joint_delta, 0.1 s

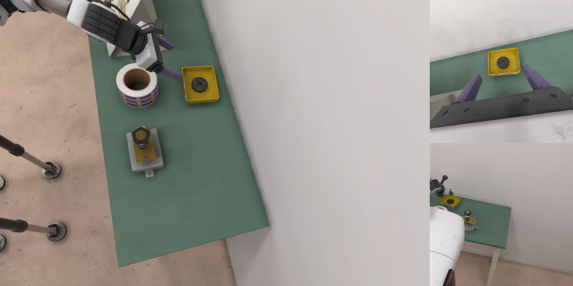R joints -72 84 73 123 120 78 -49, 786 89 159, 70 0 -71, 1 -100 0, 90. Torso joints 555. Camera 683 -390 805, 22 31 -92, 96 -25 15

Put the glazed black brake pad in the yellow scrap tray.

done
